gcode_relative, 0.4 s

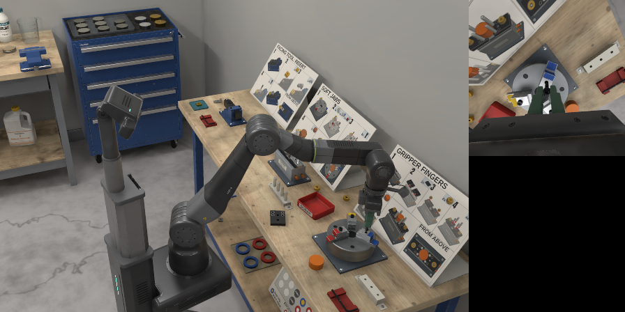R 536 -371 1050, 0 0 -100, -70 -72 0, 12. Base. Camera -543 -1204 2168, 46 69 -56, 84 -54 1

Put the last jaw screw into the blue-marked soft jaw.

G91 G1 X1.3 Y0.1 Z-8.7 A0.0 B0.0 C0.0 S0.2
